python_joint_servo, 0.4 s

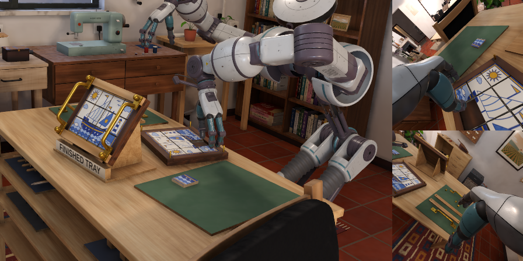R joints 13 91 57 123 95 -84 24, 560 -430 294, 0 0 -100, 98 21 0, 119, tips 21 -14 152, 30 130 154, 6 130 155. L joints 150 29 -117 114 95 -104 160, 651 134 66, -4 0 -100, -12 -99 0, 68, tips 21 -14 153, 30 -102 155, 5 -102 155. Torso joints 287. Base. Camera 1640 1587 693, -51 -79 -32, -85 52 8
right.servo_j([0.220, 1.585, 1.003, 2.149, 1.657, -1.469, 0.415])
right.gripper.move(0.119)
right.move_thumb(0.021, -0.014, 0.152)
right.move_index(0.030, 0.130, 0.154)
right.move_middle(0.006, 0.130, 0.155)
left.servo_j([2.626, 0.511, -2.042, 1.989, 1.653, -1.823, 2.791])
left.gripper.move(0.068)
left.move_thumb(0.021, -0.014, 0.153)
left.move_index(0.030, -0.102, 0.155)
left.move_middle(0.005, -0.102, 0.155)
torso.move(0.287)
base.move(0.000, 0.000, 0.000)

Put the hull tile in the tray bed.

right.servo_j([0.224, 1.589, 1.007, 2.147, 1.662, -1.473, 0.416])
right.move_thumb(0.021, -0.013, 0.152)
left.servo_j([2.671, 0.562, -2.062, 2.027, 1.546, -1.781, 2.593])
left.move_middle(0.006, -0.102, 0.155)
torso.move(0.284)
